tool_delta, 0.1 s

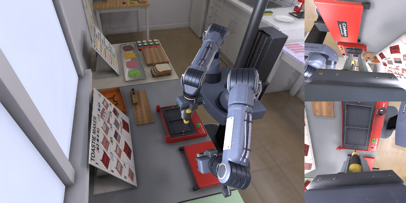R 162 677 620, -1 100 2, 93 0 38, 29. L 197 684 403, -14 71 69, -98 0 -20, 18. Base. Camera 1691, -1 69 73, 100 1 0

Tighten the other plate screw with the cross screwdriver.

R500502498500500504471 L500500500 B500500500
